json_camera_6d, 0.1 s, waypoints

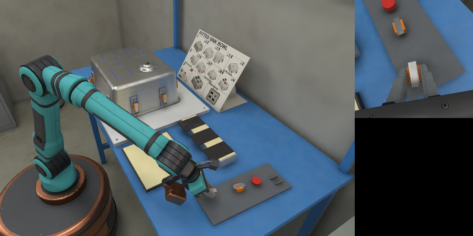R 112 249 906, 55 59 59, 17 62 -77, 23. Base. Camera 794, 0 -78 -63
{"arm": {"position": [0.112, 0.249, 0.906], "rotation": [0.819, -0.522, -0.238, 0.169, 0.616, -0.770], "gripper": 0.023}, "base": [0.000, 0.000, 0.000]}

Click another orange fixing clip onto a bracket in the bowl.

{"arm": {"position": [0.112, 0.241, 0.899], "rotation": [0.817, -0.530, -0.229, 0.185, 0.616, -0.766], "gripper": 0.000}, "base": [0.000, 0.001, 0.000]}
